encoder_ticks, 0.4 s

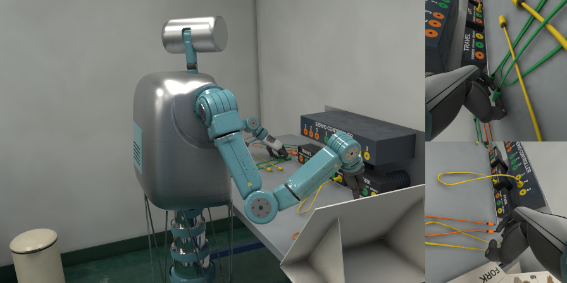R joints 14 24 22 114 48 -95 -54, 448 -379 110, 19 -18 -97, 68 73 0, 12, tips 18 28 107, 17 66 107, 6 43 74. L joints 30 39 -18 71 68 -47 -80, 585 393 1, 43 25 -87, -50 86 0, 11, tips 17 -28 106, 18 -66 107, 6 -43 74. Torso joints 319. Base. Camera -340 -1380 653, 30 92 -26, 94 -33 -7
2205,2324,2300,3344,2596,970,1437,12,18,28,107,17,66,107,6,43,74,2393,2497,1845,2851,2822,1512,1140,11,17,-28,106,18,-66,107,6,-43,74,319,0,0,2048

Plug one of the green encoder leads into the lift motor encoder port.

2205,2324,2300,3344,2596,970,1436,12,18,28,107,17,66,107,6,44,75,2393,2497,1845,2850,2822,1513,1139,4,17,-33,106,18,-60,108,6,-43,74,319,0,0,2048
